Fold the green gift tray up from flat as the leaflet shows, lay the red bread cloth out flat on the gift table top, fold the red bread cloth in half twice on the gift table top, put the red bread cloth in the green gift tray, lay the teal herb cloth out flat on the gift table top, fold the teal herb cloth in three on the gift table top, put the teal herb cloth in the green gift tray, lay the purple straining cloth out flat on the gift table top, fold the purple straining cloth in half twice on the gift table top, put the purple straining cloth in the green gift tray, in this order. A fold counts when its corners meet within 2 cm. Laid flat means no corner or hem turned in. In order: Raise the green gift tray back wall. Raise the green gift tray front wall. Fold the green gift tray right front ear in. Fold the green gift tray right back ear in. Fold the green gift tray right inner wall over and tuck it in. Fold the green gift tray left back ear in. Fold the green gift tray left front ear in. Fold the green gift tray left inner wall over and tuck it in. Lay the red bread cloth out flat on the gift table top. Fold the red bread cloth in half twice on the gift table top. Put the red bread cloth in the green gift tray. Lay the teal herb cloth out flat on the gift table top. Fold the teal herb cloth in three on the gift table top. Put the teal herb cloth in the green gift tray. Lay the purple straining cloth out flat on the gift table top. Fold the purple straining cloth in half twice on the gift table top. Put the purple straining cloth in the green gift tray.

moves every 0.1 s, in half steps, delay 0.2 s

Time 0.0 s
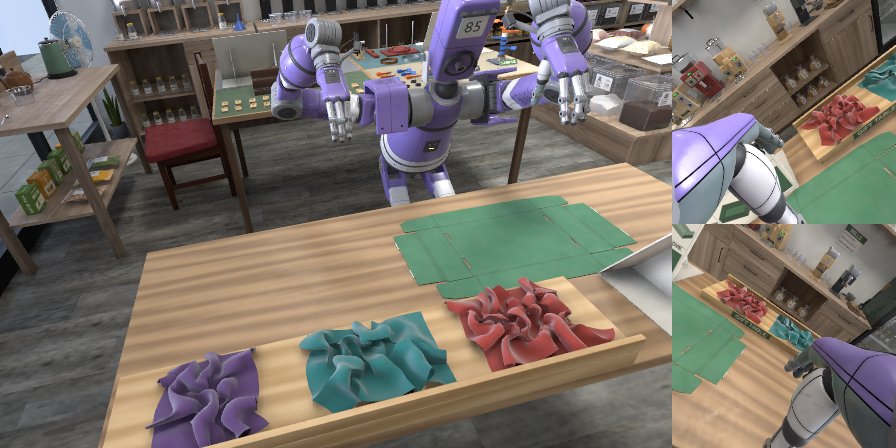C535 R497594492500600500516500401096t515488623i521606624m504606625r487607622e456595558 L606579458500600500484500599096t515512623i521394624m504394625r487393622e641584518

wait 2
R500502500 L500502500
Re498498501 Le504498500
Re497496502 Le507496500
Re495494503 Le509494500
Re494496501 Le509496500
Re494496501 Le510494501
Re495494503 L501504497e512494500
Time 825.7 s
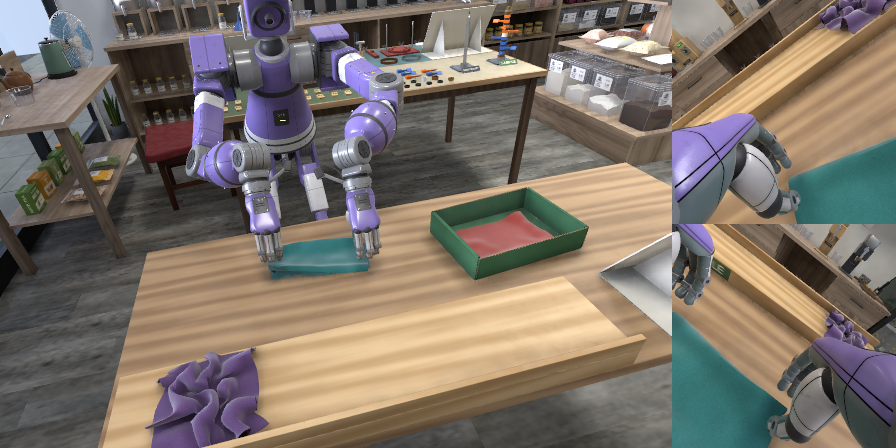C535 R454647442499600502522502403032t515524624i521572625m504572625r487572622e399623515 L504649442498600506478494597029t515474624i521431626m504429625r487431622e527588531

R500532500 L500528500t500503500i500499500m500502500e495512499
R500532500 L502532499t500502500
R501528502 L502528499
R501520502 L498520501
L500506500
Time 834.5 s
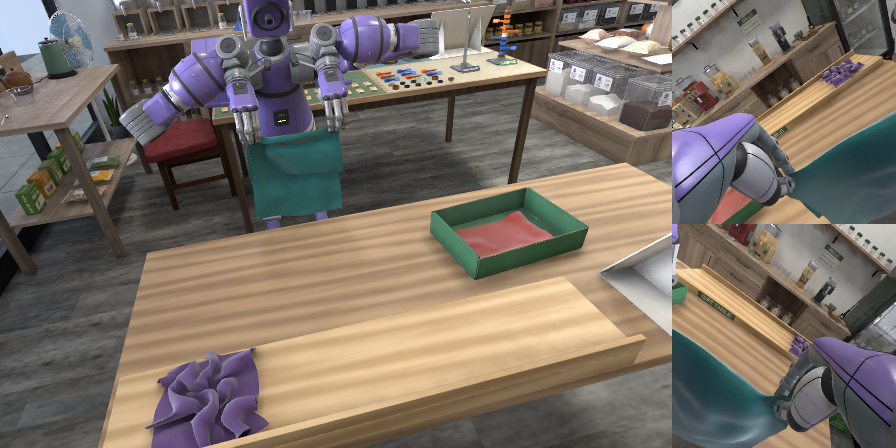C535 R442597493503599487522486403000t516543622i521557624m504557624r487554622e370587506 L491597503502599487478513597000t516458623i521444625m504443624r487448622e556560559

hold
hold
hold
hold
B497500500
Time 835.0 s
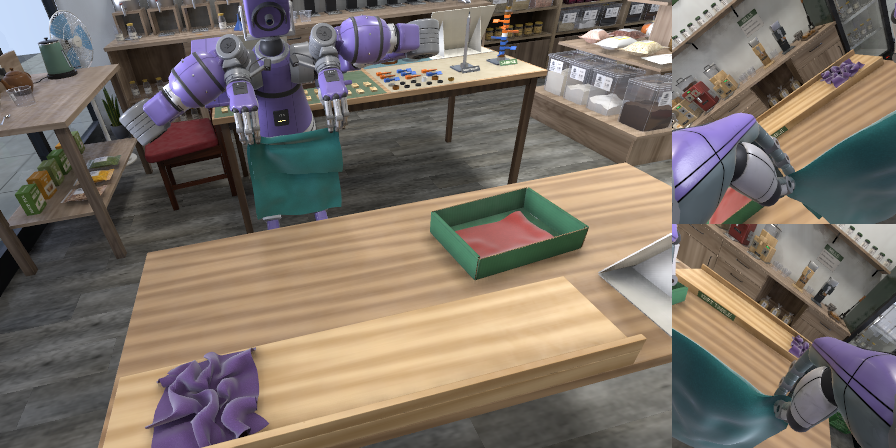C535 R442597493503599487522486403000t516543622i521557624m504557624r487554622e370587506 L491597503502599487478513597000t516458623i521444625m504443624r487448622e556560559

B487500499
B476500498
B474500498
B483500499
hold
hold
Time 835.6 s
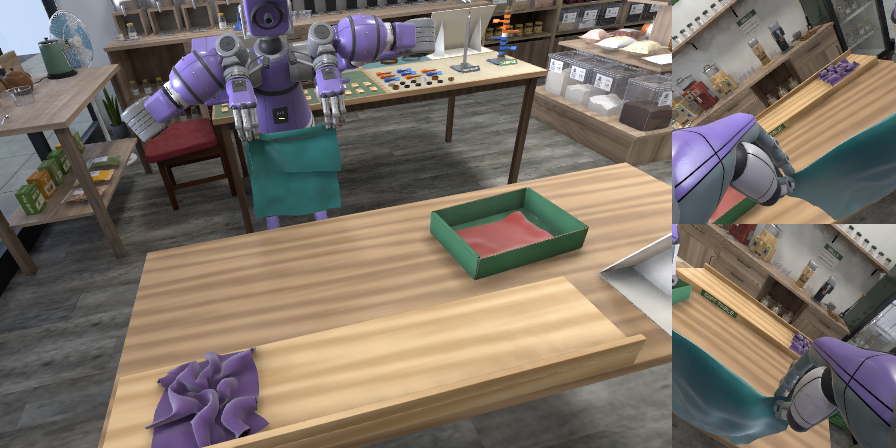C535 R441597499502599487521487403000t516543622i521557624m504557624r487554622e368587514 L489597509502599487479513597000t516458623i521444625m504443624r487448622e554560566

hold
hold
hold
hold
hold
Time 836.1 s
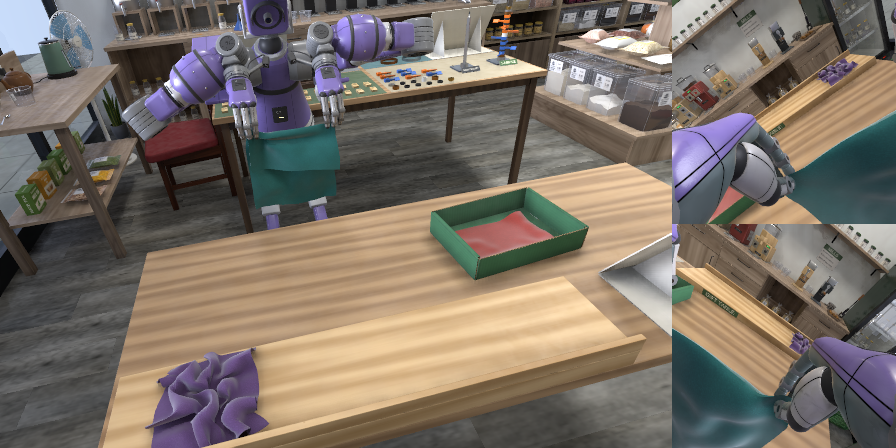C535 R440597502502599487521486403000t516543622i521557624m504557624r487554622e368587516 L489597512502599487479513597000t516458623i521444625m504443624r487448622e554560567

hold
hold
hold
hold
R500514496e489496504 L501514497
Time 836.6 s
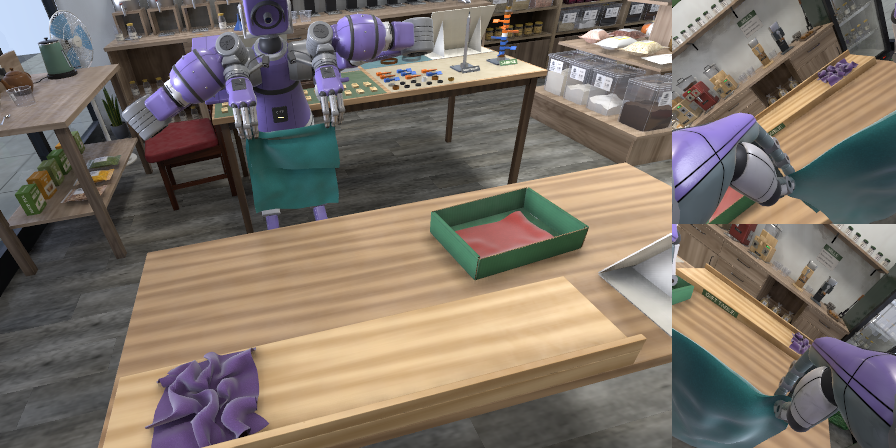C535 R440597502502599487521486403000t516543622i521557624m504557624r487554622e368587516 L489597512502599487479513597000t516458623i521444625m504443624r487448622e554560567

R500528493e479494507 L502528496
R502534492e477492508 L504534495
R504532491e477490508 L504534495499498498500
R502532492e479490507 L504534495
R501532490499500498500e482492508 L503532494
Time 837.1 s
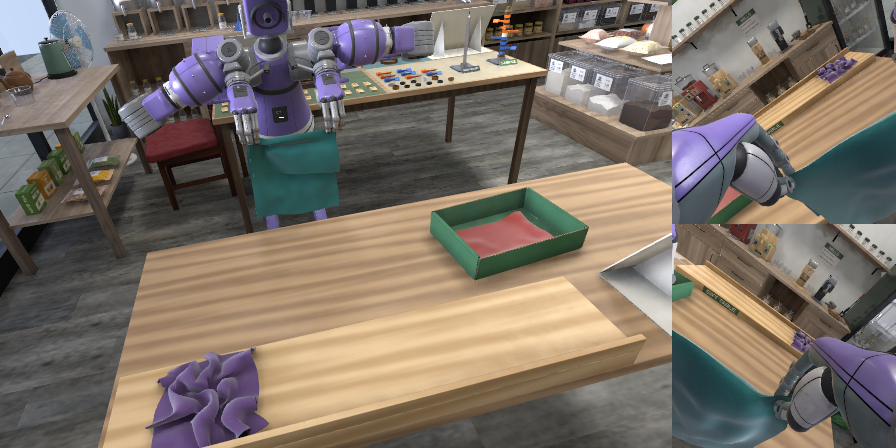C535 R440602501502599487521486403000t516543622i521557624m504557624r487554622e365586517 L489602511502599487479513597000t516458623i521444625m504443624r487448622e554563567

R503520482e489496504 L506522483
R506506471 L506506471
R508502466 L507504468
R508502466 L508502466
R507502468 L509502467
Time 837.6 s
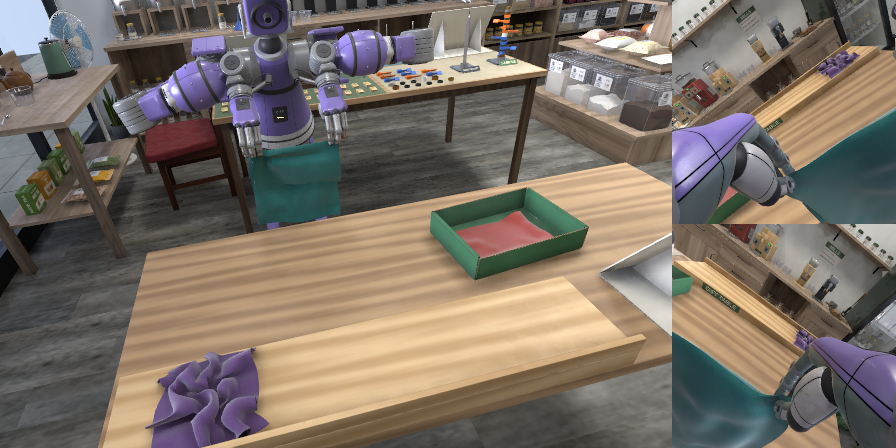C535 R441608496503599486521486403000t515542622i521557624m504557624r487554622e362584518 L490608508503599487478514597000t516458623i521444625m504443624r487448622e554566566

R507504468 L509502467
R509514467 L506514467
R509526467 L506526467
R508532466 L508532466
R507532464 L508532466e495512491
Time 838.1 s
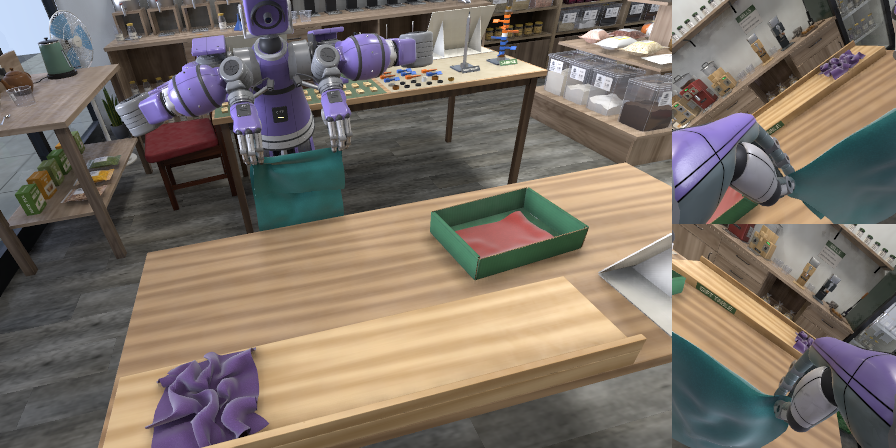C535 R443610487503599486521486403000t515542622i521557624m504557624r487554622e363585518 L492610499503599487478514597000t516458623i521444625m504443624r487448622e553568564

R506530467 L508530466e495510491
R508534466 L508532466e494516490
R509536463500500500500 L509534463e494518490
R509536460503500501500 L509536460501500502500
R509540460 L509540460503500501500
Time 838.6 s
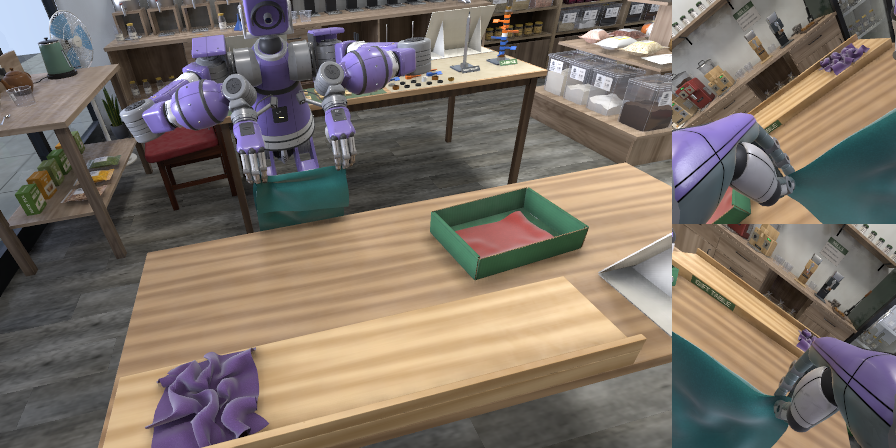C535 R445619478503599486521486403000t515542622i521557624m504557624r487554622e365590517 L494618489503599487478514597000t516458623i521444625m504443624r487448622e552572561

R509542463503500501500 L510542462503500501500
R509538463 L510538462503500501500
R508536466502500499500 L510538465
R504522479 L506524478
R500508493 L502508492
